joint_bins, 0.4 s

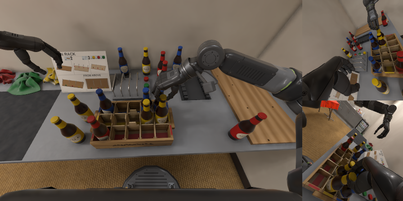R joints 81 44 -75 115 101 -62 -25, 377 -50 1046, 5 6 -100, -2 100 6, 19, tips 15 30 124, 21 65 126, 3 63 126, -13 58 122, -28 60 110. L joints 92 77 -71 91 118 -77 -39, 443 381 1144, 5 -7 -100, -57 82 -9, 40, tips 15 -19 125, 21 -74 125, 4 -74 126, -13 -75 122, -28 -76 110. Torso joints 338. Base. Head 0 52. Camera 74 2 1422, 61 0 -79, 0 -100 0

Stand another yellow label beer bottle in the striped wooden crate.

121 129 124 128 122 133 124 10 128 128 128 128 128 128 128 128 128 128 128 128 128 128 128 128 128 128 128 128 128 128 107 128 128 128 128 128 128 128 128 128 128 128 128 128 128 128 128 128 128 128 128 128
